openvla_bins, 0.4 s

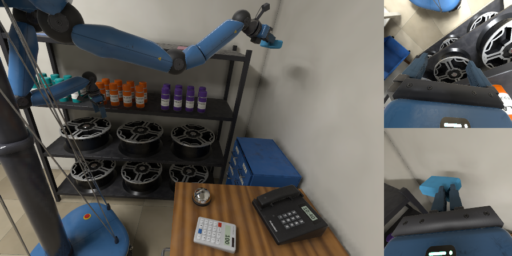R 374 -423 881, 79 5 61, 54 43 -73, 14. L -580 -96 1168, 0 83 55, -72 -38 58, 94. Camera 1513, 9 -88 -47

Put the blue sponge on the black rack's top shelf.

90 101 180 130 105 117 31 128 128 128 128 128 128 255
